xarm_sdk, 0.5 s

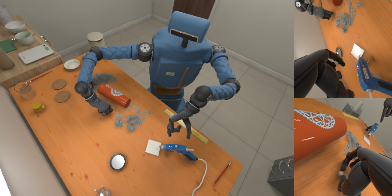R 510 -502 6, 9 -7 -99, 34 94 -4, 1, tips 17 33 108, 25 58 109, 6 44 64, -13 42 57. L 721 -96 171, 74 6 -67, 19 94 29, 46, tips 17 -4 123, 27 -88 125, 6 -44 74, -13 -40 66. Camera 958 -276 789, -59 5 -81, 1 100 5
right.set_servo_cartesian([510.3, -502.2, 6.1, -177.8, 6.5, 160.2])
right.set_gripper_position(12)
right.move_thumb(16.6, 33.2, 107.7)
right.move_index(24.9, 58.0, 108.7)
right.move_middle(5.6, 44.1, 63.6)
right.move_ring(-13.5, 41.9, 56.6)
left.set_servo_cartesian([720.9, -96.2, 171.3, 156.9, 43.4, 152.4])
left.set_gripper_position(408)
left.move_thumb(16.8, -3.6, 123.1)
left.move_index(27.4, -88.4, 124.8)
left.move_middle(5.6, -43.8, 74.5)
left.move_ring(-13.1, -40.1, 66.5)

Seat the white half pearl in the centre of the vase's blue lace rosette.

right.set_servo_cartesian([510.3, -501.9, 9.3, -174.7, 15.5, 160.8])
right.set_gripper_position(0)
right.move_thumb(18.1, 40.6, 104.4)
right.move_index(25.0, 52.1, 105.6)
right.move_middle(5.6, 44.1, 63.3)
right.move_ring(-13.3, 42.0, 56.4)
left.set_servo_cartesian([721.0, -96.3, 171.2, 156.9, 43.4, 152.4])
left.set_gripper_position(409)
left.move_thumb(16.8, -3.3, 123.2)
left.move_index(27.5, -88.2, 124.8)
left.move_middle(5.6, -43.8, 74.3)
left.move_ring(-13.2, -40.1, 66.2)
